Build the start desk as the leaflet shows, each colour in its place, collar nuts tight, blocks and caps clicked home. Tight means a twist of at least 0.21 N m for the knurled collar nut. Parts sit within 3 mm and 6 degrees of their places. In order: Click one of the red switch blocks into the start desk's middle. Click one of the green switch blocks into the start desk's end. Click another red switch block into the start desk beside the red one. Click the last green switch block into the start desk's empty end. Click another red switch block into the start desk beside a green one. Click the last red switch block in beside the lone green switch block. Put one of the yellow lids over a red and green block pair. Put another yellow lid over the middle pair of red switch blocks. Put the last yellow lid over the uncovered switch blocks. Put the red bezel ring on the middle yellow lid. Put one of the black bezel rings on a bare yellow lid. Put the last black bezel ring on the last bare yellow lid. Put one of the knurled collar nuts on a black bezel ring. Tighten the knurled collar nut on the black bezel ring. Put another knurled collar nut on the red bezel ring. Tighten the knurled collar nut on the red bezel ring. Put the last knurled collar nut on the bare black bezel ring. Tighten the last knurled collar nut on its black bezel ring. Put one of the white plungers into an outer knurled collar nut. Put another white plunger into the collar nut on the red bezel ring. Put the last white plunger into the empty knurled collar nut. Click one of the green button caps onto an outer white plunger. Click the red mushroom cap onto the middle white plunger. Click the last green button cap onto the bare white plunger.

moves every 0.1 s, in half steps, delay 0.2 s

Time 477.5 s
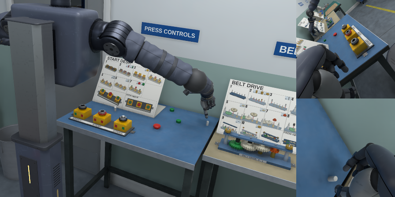C522 R595654595525597496516500599018t515524625i515570625m506543574r490540566l479539560e552578504 L369629632523596486417526549019t515477625i515430625m506457574r490459566l478461559e306567588

R506514501
hold
hold
hold
R500504500
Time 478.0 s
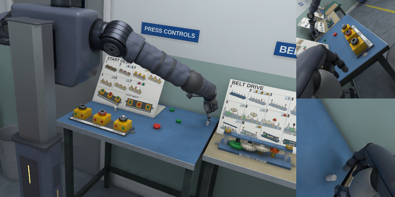C522 R598658596525597496516500599018t515524625i515570625m506543574r490540566l479539560e550581509 L369629632523596486417526549019t515477625i515430625m506457574r490459566l478461559e306567588

R499508502
R498512504
R499516502
R499516502
R499514502
